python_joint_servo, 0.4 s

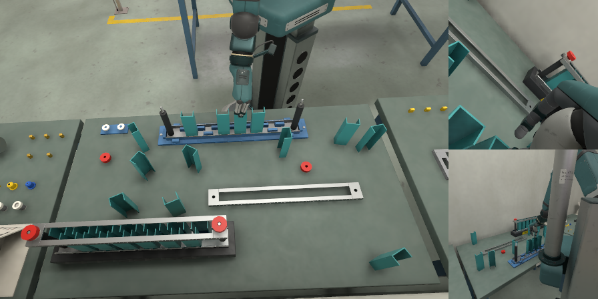R joints -44 27 135 -19 -11, 375 319 154, 9 -7 -99, 61 80 0, 6, tips 15 31 124, 16 62 125, 7 43 73. Torso joints 736. Base. Camera 676 716 773, -26 -43 -86, -82 57 -4
arm.servo_j([-0.772, 0.465, 2.350, -0.327, -0.185])
arm.gripper.move(0.006)
arm.move_thumb(0.015, 0.031, 0.124)
arm.move_index(0.016, 0.062, 0.125)
arm.move_middle(0.007, 0.043, 0.073)
torso.move(0.736)
base.move(0.000, 0.000, 0.000)

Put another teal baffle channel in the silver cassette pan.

arm.servo_j([-0.723, 0.535, 2.151, -0.207, -0.244])
arm.gripper.move(0.007)
arm.move_index(0.016, 0.063, 0.125)
arm.move_middle(0.007, 0.043, 0.074)
